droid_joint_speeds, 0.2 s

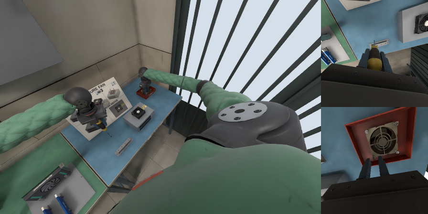R joints 45 47 -51 84 61 -88 11, 830 -430 61, 0 0 -100, 28 -96 0, 22. L joints 71 34 -81 127 75 -97 77, 557 18 260, 0 -1 -100, -22 -97 1, 29. Torso joints 878. Base. Head -38 50. Camera 126 -51 772, 50 -40 -77, -62 -79 0

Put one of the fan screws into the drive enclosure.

[-0.01, -0.03, -0.01, -0.04, -0.02, 0.03, -0.01, 0.80, 0.00, 0.00, 0.00, 0.00, 0.00, 0.00, 0.00, 1.00, 0.000, 0.000, 0.000, 0.00, 0.00, 0.00]
